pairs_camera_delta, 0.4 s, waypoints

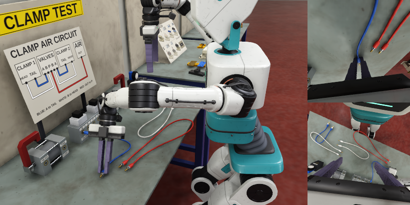R -3 -165 1121, 4 89 46, -16 46 -88, 128. L -187 250 976, -7 99 -8, 98 6 -20, 13. Base. Camera 677, -4 -89 -46

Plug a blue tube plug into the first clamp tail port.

R: position x=+0 y=+0 z=+0 | L: position x=-1 y=-17 z=-10 rotation rx=+0.1 ry=+0.1 rz=+0.0 grip=-13 | base forward=+0 left=+0 turn_left=+0.0
